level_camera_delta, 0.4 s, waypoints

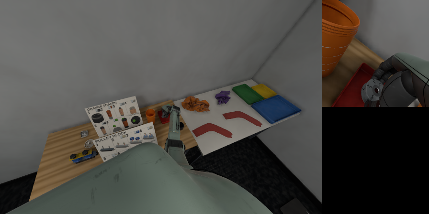R 46 913 618, -1 100 3, -36 -3 93, 42, tips 20 26 148, 31 87 150, 8 88 150, -13 52 68. Base. Head 61 52. Camera 965, 0 79 62, 100 0 0

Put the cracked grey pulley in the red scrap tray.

R498528500500500500486t501504499i500498499m500497499r500500500 B500500500 E499500
